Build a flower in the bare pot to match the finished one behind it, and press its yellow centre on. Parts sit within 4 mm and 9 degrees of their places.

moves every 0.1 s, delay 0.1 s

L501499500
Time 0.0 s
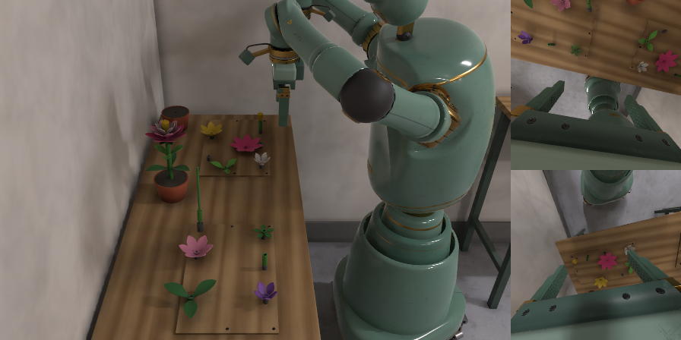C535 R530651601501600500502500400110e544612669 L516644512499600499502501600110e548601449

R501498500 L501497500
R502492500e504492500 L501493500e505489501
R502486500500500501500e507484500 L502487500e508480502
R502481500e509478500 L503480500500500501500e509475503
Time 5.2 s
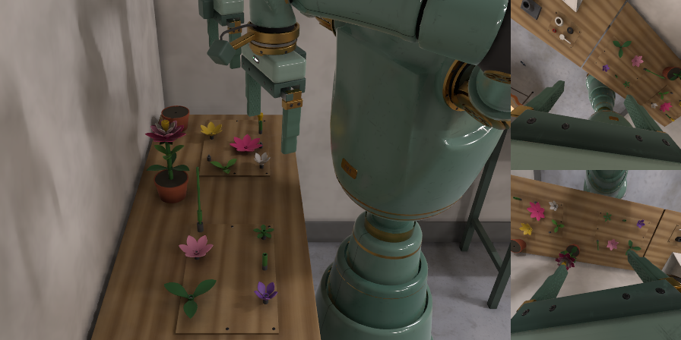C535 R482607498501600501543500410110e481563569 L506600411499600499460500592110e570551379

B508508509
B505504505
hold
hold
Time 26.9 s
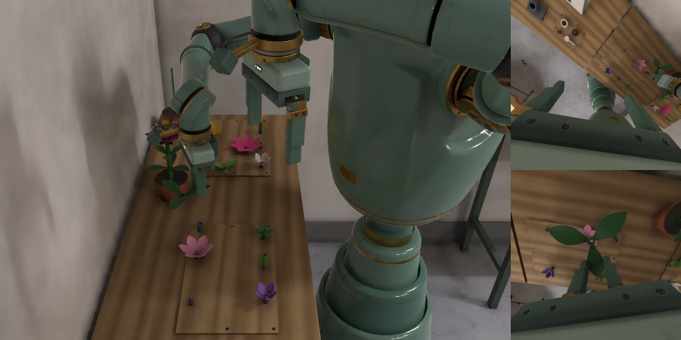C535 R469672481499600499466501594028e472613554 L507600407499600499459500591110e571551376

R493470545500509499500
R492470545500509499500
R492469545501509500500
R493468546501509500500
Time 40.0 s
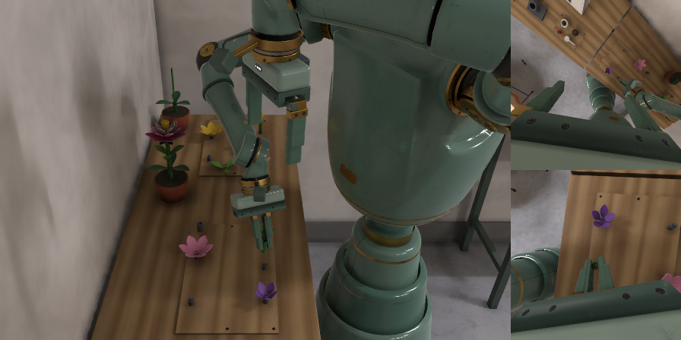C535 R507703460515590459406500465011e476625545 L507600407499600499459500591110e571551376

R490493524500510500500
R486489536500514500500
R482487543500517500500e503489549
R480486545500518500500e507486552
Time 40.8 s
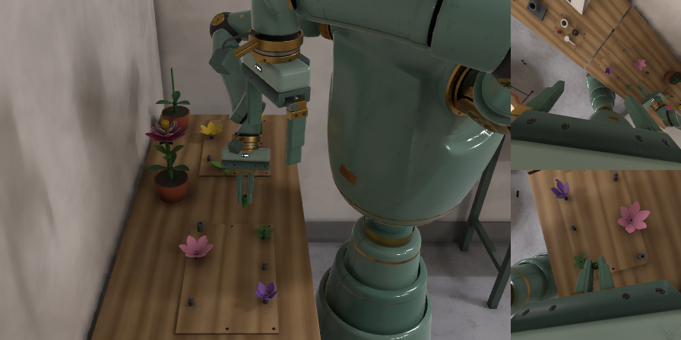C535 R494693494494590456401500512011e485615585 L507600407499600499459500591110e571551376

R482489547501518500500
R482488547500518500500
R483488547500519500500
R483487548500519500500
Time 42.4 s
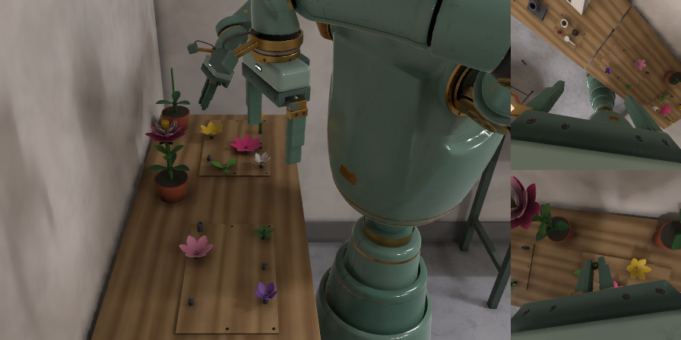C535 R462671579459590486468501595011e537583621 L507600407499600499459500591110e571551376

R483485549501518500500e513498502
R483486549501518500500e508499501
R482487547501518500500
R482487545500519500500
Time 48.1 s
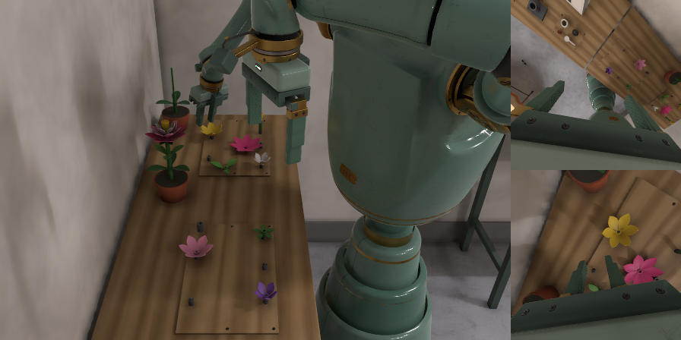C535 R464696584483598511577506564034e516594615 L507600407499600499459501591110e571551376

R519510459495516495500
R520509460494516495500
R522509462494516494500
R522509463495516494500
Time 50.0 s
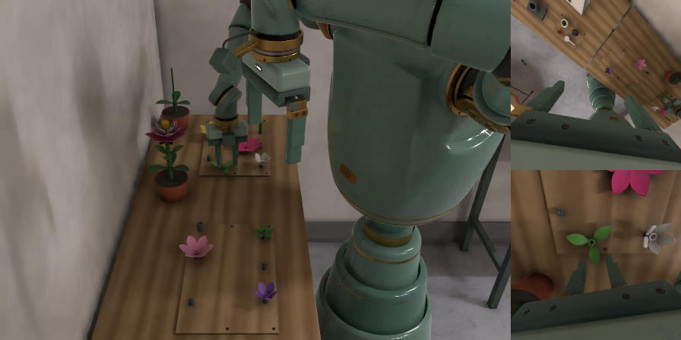C535 R480713554499600501597501524035e500607604 L507600407499600499459500591110e571551376

R501512500
R501506499
hold
R500500500
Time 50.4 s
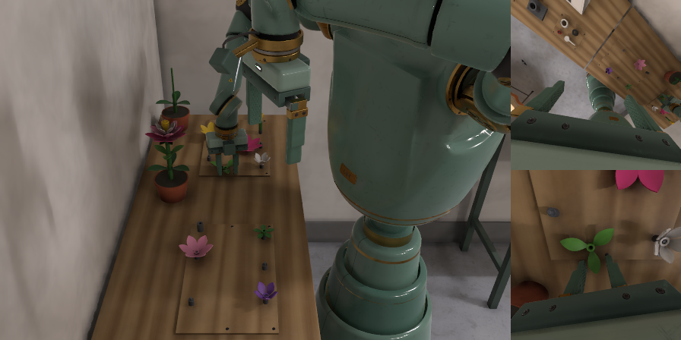C535 R480718554499600501597501524035e499609603 L507600407499600499459501591110e571551376

R500500501500500500492
hold
R500499500500500500492
hold
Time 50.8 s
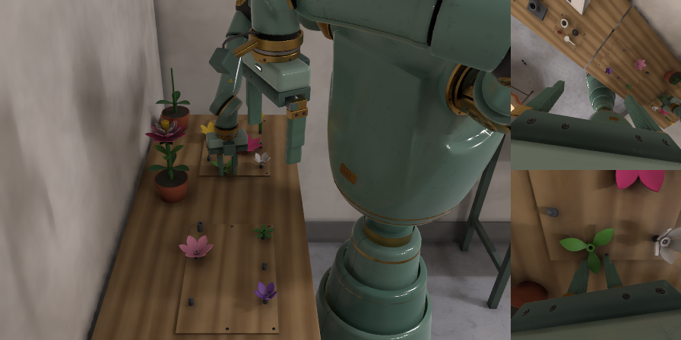C535 R480718554499600501597501524021e499609603 L507600407499600499459501591110e571551376

R500499500500500500492
hold
R500498500
R499490500
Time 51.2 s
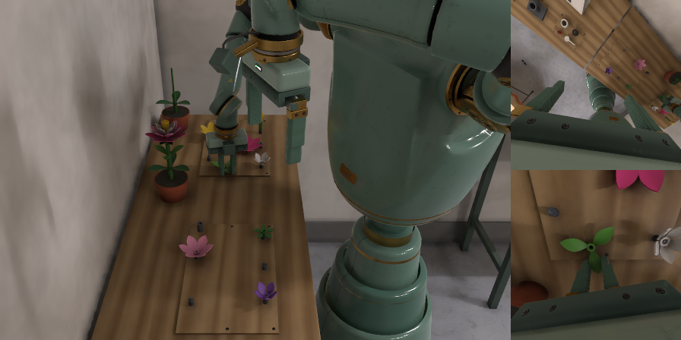C535 R480718554499600501597500524020e499609603 L507600407499600499459500591110e571551376

R498481500
R499476501
R500476501
R501485500
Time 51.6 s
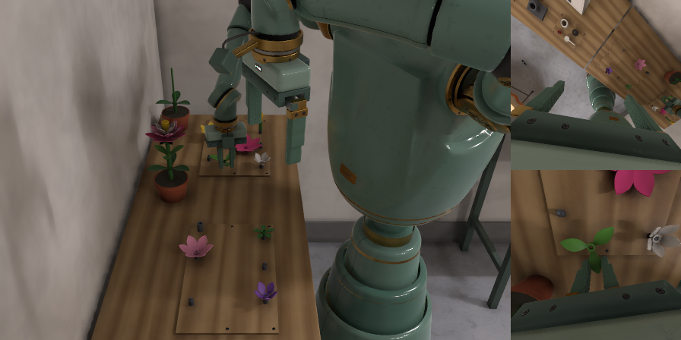C535 R479709555499600501597501524020e502604606 L507600407499600499459500591110e571551376

hold
hold
hold
R494492509500501500500
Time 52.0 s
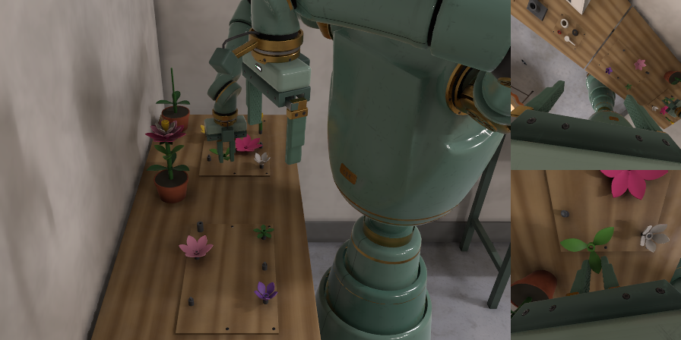C535 R479707555499600501597500524020e502604607 L507600407499600499459501591110e571551376

R488483519500503500500
R481474526500504500500
R475468530500504500500
R472465532500504500500
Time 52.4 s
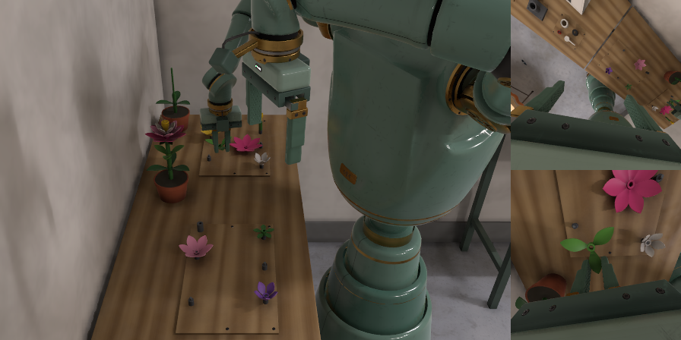C535 R473698563499600501598501520020e510598612 L507600407499600499459500591110e571551376

R471466532500504500500
R471467533500504500500
R472468534500504499500
R471468533500504499500
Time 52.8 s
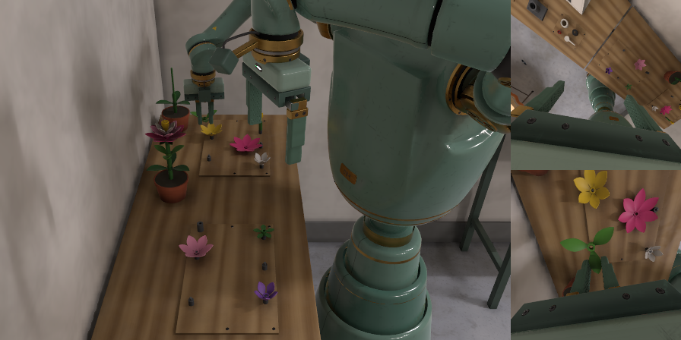C535 R461684578500600500599500514020e516593615 L507600407499600499459500591110e571551376

R470467533501505500500e502500502
R470468534501505500500e499502500
R471470536501505500500
R469473536501504500500
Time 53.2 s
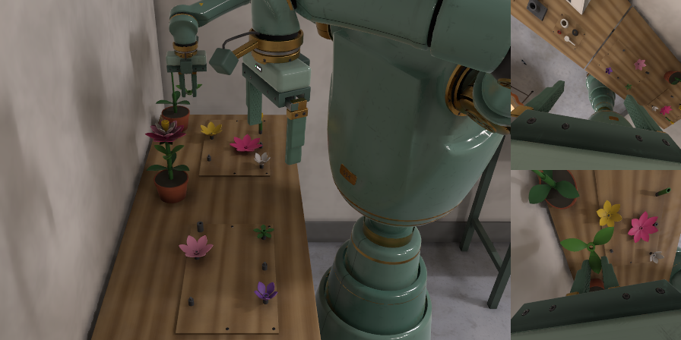C535 R448669594500600500600500506020e515593615 L507600407499600499459500591110e571551376

R469477536501503500500
R474486534501503500500
R481495532501503501500
R489501528
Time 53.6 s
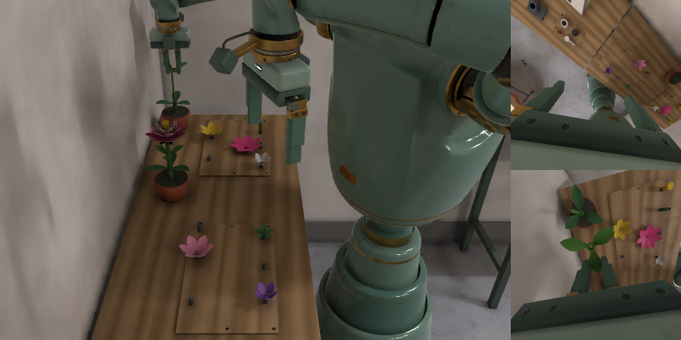C535 R436661609501600500600499501020e508595611 L507600407499600499459500591110e571551376

R494504523
R497504513501500500500
hold
hold
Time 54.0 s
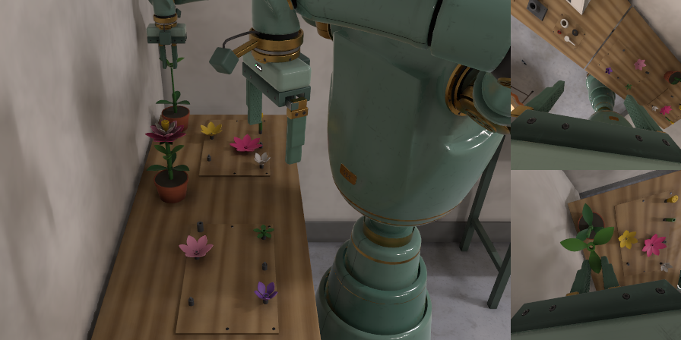C535 R434663617500600500600500500020e506596610 L507600407499600499459501591110e571551376

hold
R500502507
R498504513
R498506510
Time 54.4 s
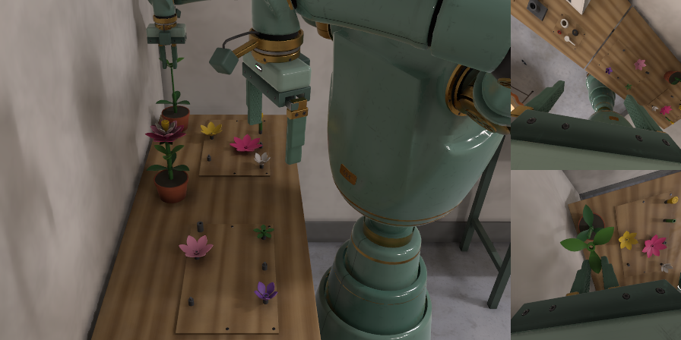C535 R434663619501600500600499500020e505596610 L507600407499600499459500591110e571551376

R499507504
R500507501
R501506500
R501504500
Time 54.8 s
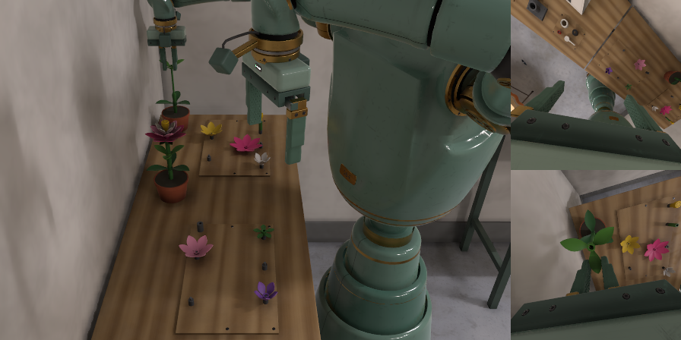C535 R433666621501600501600499500020e504597609 L507600407499600499459500591110e571551376

hold
hold
hold
R500510499
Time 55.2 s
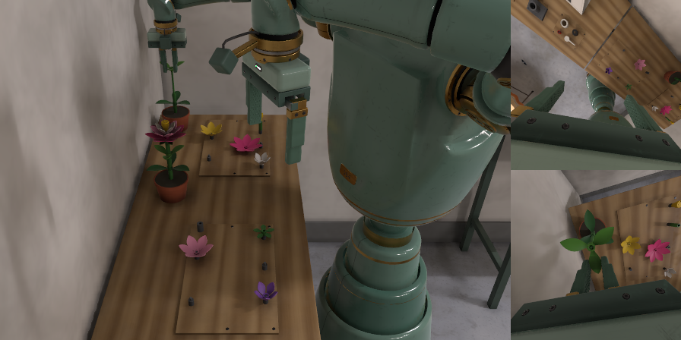C535 R434667621500600501600500500020e505597609 L507600407499600499459500591110e571551376

R499522499
R498528500
R499529500
R500526500
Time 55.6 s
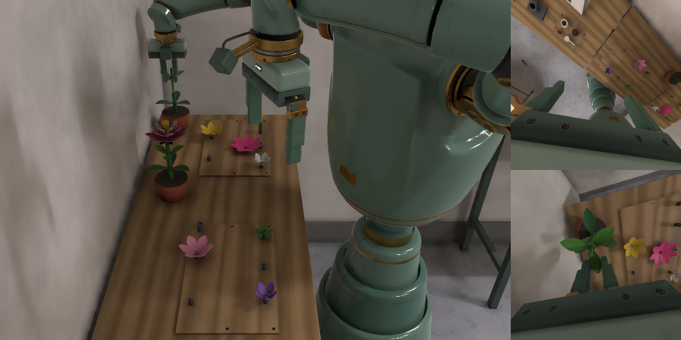C535 R433679621501600500600499501020e501600607 L507600407499600499459501591110e571551376

R501521500
R501516499
R501512500500500500515
R500507500500500500514
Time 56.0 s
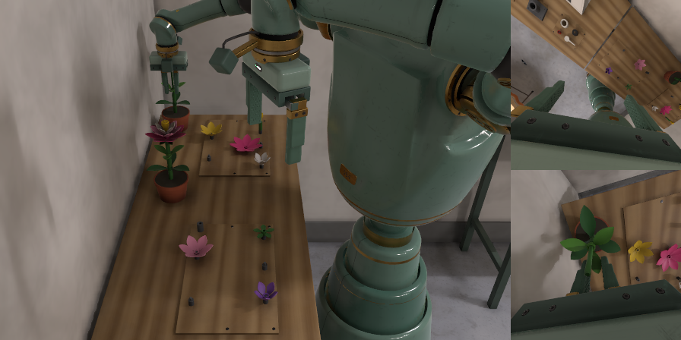C535 R433686621501600501600499500036e499603605 L507600407499600499459500591110e571551376

hold
hold
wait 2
R501488498
R502478494
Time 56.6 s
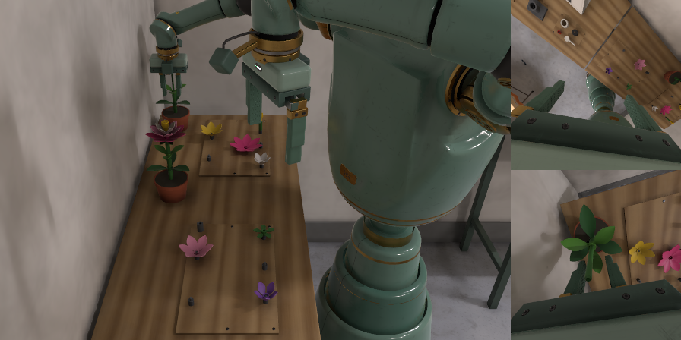C535 R433687620501600501600499500034e500603605 L507600407499600499459501591110e571551376

R510479484500498500500
R519485476500496500503
R532492484500492500500
R543498496500488500495
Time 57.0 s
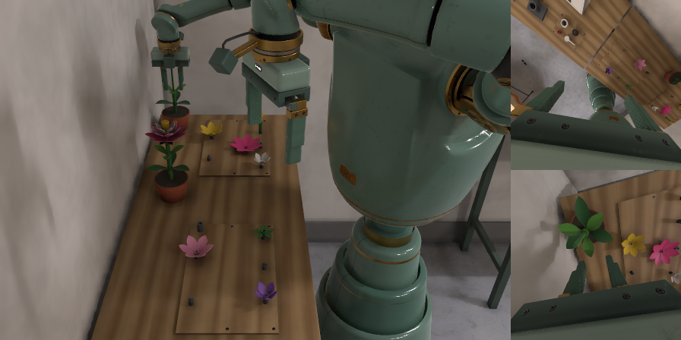C535 R438679613500600501600500505037e510596612 L507600407499600499459501591110e571551376

R550504503500487499500e538484520
R553509505499488499500
R552513504499487500500
R552515503500485500500
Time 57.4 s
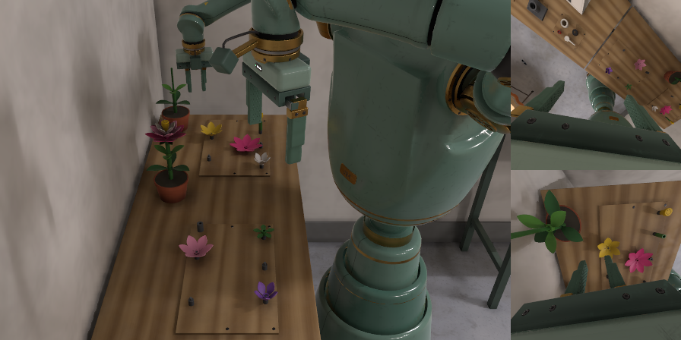C535 R460681613500600502597500523032e526589619 L507600407499600499459501591110e571551376

R550515503499485499500
R548515505499486499497
R547516505500486500500e527492504
R548517503500487500496
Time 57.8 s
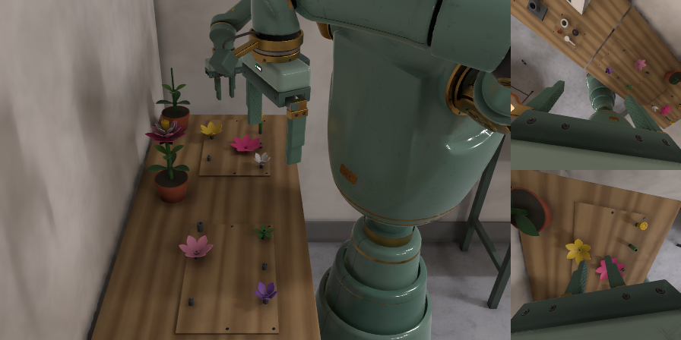C535 R482688614500600501590500544032e539584621 L507600407499600499459500591110e571551376

R548518503499487500506
R546517505500487500500
R537514503500490500500
R527511500500493500500e511500500
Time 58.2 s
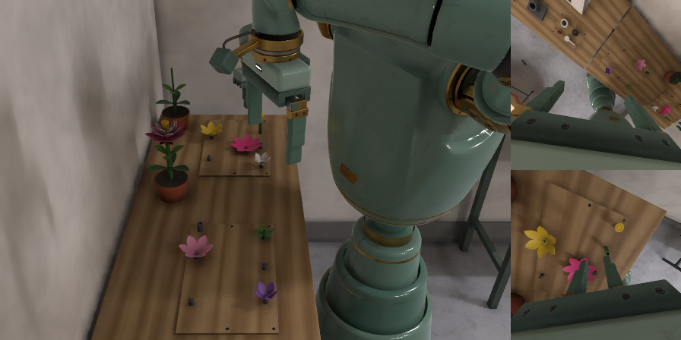C535 R502696615499600501579500561028e546581621 L507600407499600499459500591110e571551376

R514506499
hold
hold
hold
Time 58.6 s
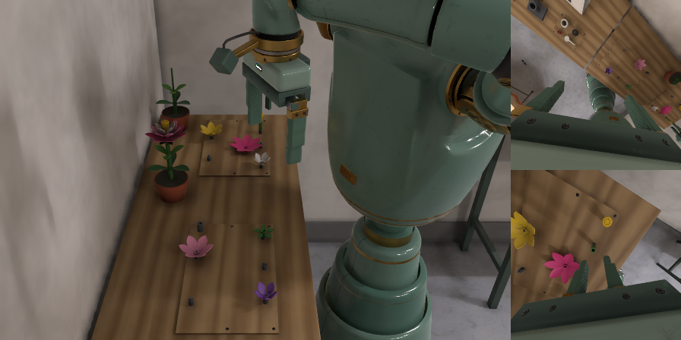C535 R507698615499600501576500565028e548581621 L507600407499600499459500591110e571551376

hold
R497511502
R494522503500499500500
R493526502
R495524501499500499500
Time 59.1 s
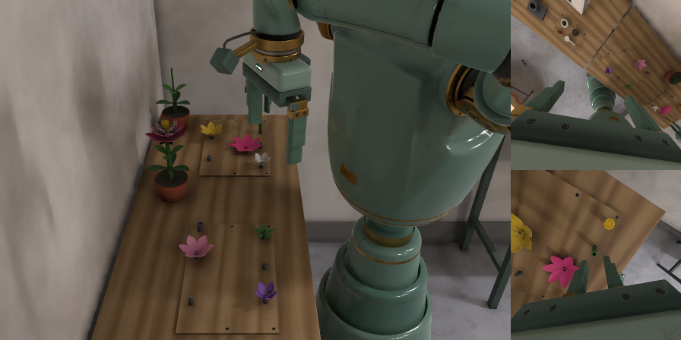C535 R506704615499600501576500565028e542586621 L507600407499600499459500591110e571551376

R498519500
R500513500
R500507500
hold
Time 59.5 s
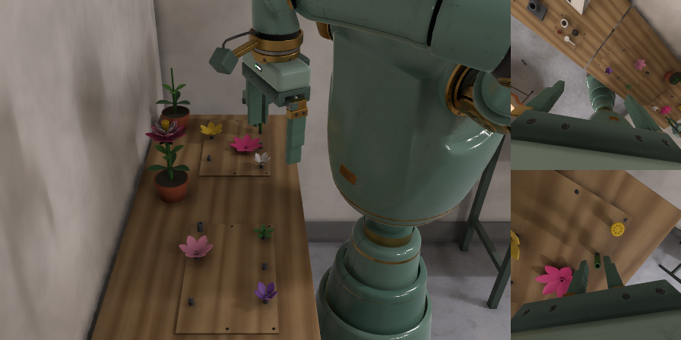C535 R505712616500600500576500565028e536590621 L507600407499600499459500591110e571551376

hold
R501499500500500500492
hold
R500500500500500500492
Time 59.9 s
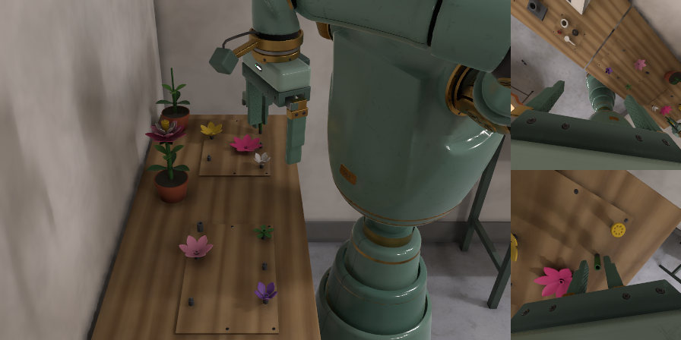C535 R504712615500600500576500565020e536590621 L507600407499600499459500591110e571551376

R500500500
R500500500500500501495
hold
R499499499500500500500
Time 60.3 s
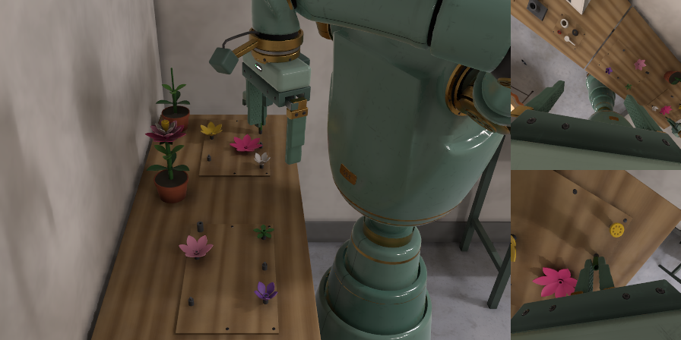C535 R505712616499600500576501565011e537590621 L507600407499600499459501591110e571551376

hold
R499498499500500500496
R499490499
R498481499
